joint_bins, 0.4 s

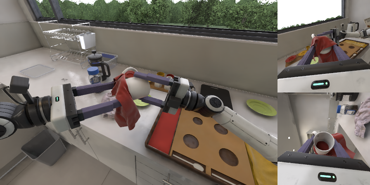R joints 33 46 -40 115 131 -24 26, 481 -12 237, 33 94 13, -3 15 -99, 78. L joints 40 68 -42 136 84 -20 -8, 430 52 246, 47 -88 -13, -88 -46 -4, 79. Torso joints 337. Base. Head -3 39. Camera 156 -5 468, 78 -4 -63, -5 -100 0

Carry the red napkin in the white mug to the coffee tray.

128 128 128 128 128 128 128 138 130 122 127 127 118 124 136 168 128 128 128 128 128 128
